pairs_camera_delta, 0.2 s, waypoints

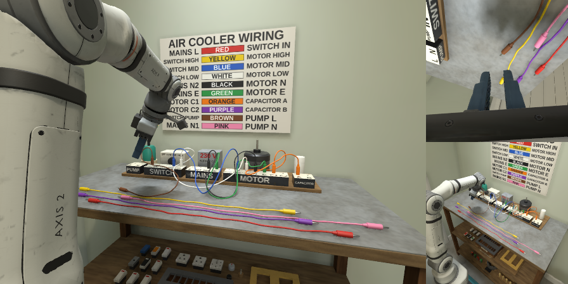R -231 32 649, -45 83 32, 9 40 -91, 17. Camera 248, 0 -99 -14

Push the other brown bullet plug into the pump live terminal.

position x=-4 y=+16 z=-3 rotation rx=-5.0 ry=+5.2 rz=+6.0
